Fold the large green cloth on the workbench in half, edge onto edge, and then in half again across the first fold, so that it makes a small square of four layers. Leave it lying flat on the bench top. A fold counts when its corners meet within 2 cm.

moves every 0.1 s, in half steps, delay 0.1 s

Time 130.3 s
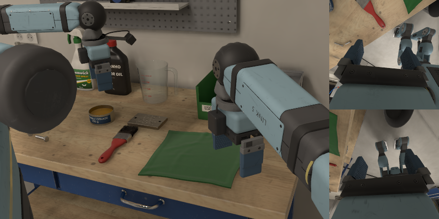C525 R525603408500600500535500406094e549572312 L448599505500600500535500406094e348553508

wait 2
L501504503498498499500
L506510506497496498500e502518508
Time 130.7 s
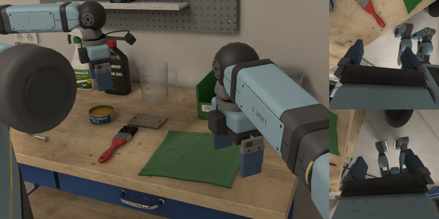C525 R525603408500600500535500406094e549572312 L448599505500600500536500407094e348553508

L511516509495496497500e507532516
L515524511493494496500e510542519
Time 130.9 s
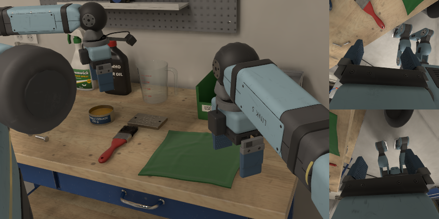C525 R525603408500600500535500406094e549572312 L449600505501600498537498407094e348554508

L518530513491492495500e510552522
L525536512490490494500e516560525
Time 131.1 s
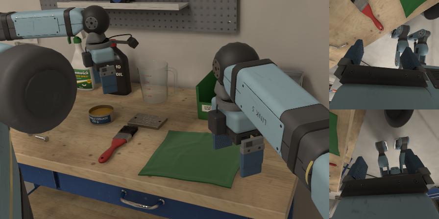C525 R525603408500600500535500406094e549572312 L451604507503600494540493409094e349562512

L533542510489490496500e525564528
L543548506487490495500e536572530
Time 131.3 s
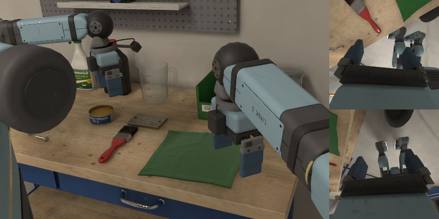C525 R525603408500600500535500406094e549572312 L453607508505599491543489410094e350565513

L552552502487492495500e545574530
L560556495488492497500e555574532
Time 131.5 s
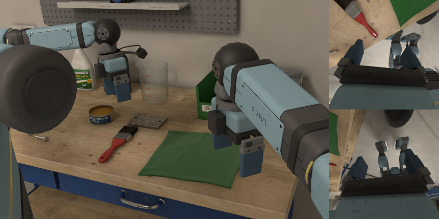C525 R525603408500600500535500406094e549572312 L459613509508599486546484413094e354573517

L569556489489494498500
L578556480491496499500e579572527
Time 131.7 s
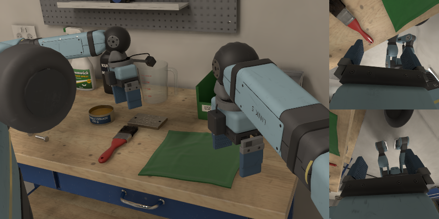C525 R525603408500600500535500406094e549572312 L466619508509598481548480415094e360582520

L584554470490496501500e590564524
L591548462494498503500e597554519
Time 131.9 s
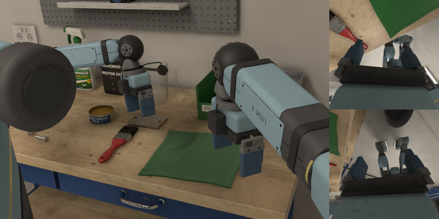C525 R525603408500600500535500406094e549572312 L475625505508597478549476416094e369590523

L596542454498500503500e612546514
L595538446501502503500e609536507
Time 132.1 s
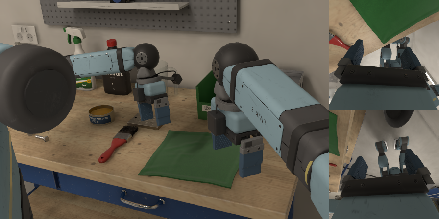C525 R525603408500600500535500406094e549572312 L485630501507597476550476417094e380596525

L593532443502504504500e612522502
L589524441507504504500e612506498
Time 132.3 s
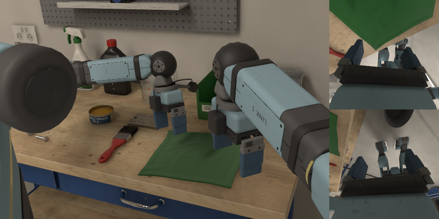C525 R526603408500600500535500406094e549572312 L496635495505597476550477416094e393600526

L586518439510504503500e609502491
L581514440512504503500e605494486
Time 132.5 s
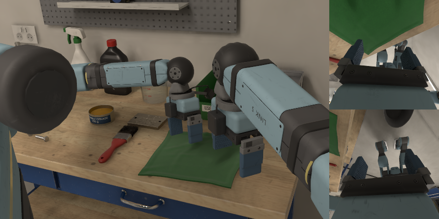C525 R525603408500600500535500406094e549572312 L506637488503598479549480415094e405601526

L571510444512504503500e595486483
L562504448513504501500e584480482
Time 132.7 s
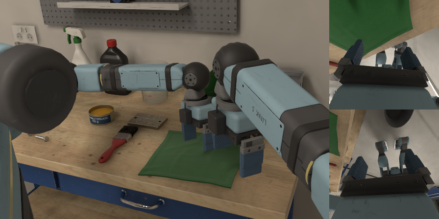C525 R525604408500600500535500406094e549572312 L514639481501599484547485413094e417601524

L554502455515504502500e579476479
L545500461513502501500e568480479
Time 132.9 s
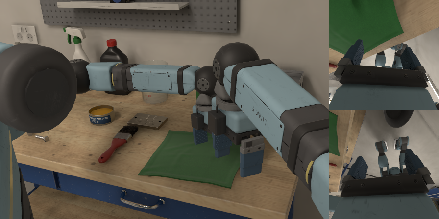C525 R525604408500600500535500406094e549572312 L521639476500599489546490412094e427599522

L540498467513502498500e555478481
L530498476510502499500e541482485
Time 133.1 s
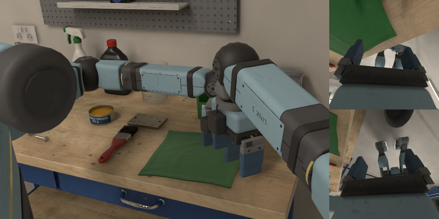C525 R526604408500600500535500406094e549572312 L526639472500600494546495411094e435596520

L522496482507502500500e533484487
L513498489505500499500e518492492
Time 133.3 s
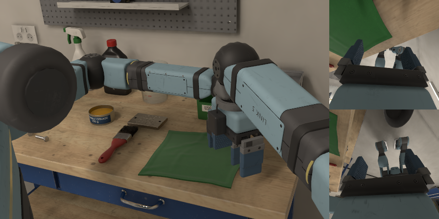C525 R525603408500600500535500406094e549572312 L529639469500600498545498411094e440594518

L506498494503500499500e509494496
hold
